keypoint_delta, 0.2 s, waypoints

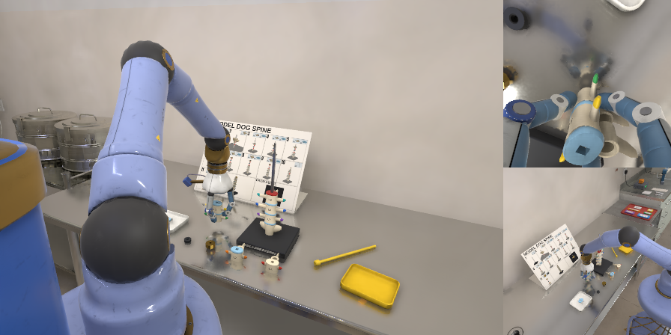R -91 480 849, 0 100 0, 41 0 91, 21, tips 0 -21 147, 15 10 147, -11 14 147. Base. Camera 525, 1 35 94, 100 -4 0

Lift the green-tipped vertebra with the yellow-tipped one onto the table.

R500512500506500513494500487t500505498i493497497m506496497
